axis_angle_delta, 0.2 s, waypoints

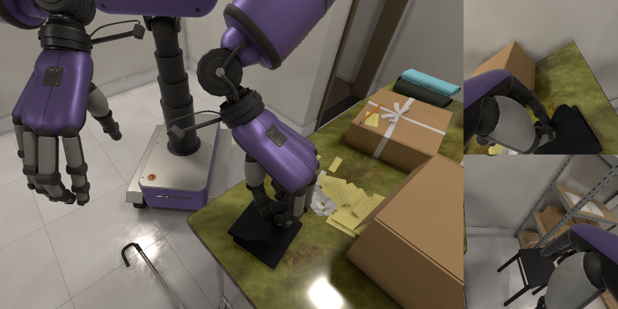R 751 35 914, 0 0 -100, 100 0 0, 168, tips 26 -19 216, 37 182 218, 7 183 219, -22 184 213, -49 181 180. L 800 458 835, 3 7 -100, -49 -87 -7, 0, tips 37 -70 217, 38 -99 216, 10 -76 130, -17 -71 117, -37 -68 105. Camera 1140 380 1355, -71 -5 -71, -9 100 1

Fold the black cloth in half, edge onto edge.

right position: 0.0 0.0 0.0; thumb: 0.0 0.0 0.0; index: 0.0 0.0 0.0
left position: 0.4 0.7 0.2; rotation: 0.73 -0.68 -0.01 1.5; thumb: 0.1 -1.2 -0.3; index: -0.1 1.1 -0.5; middle: 0.0 0.0 0.0; ring: 0.0 0.0 0.0; little: 0.0 0.0 0.0
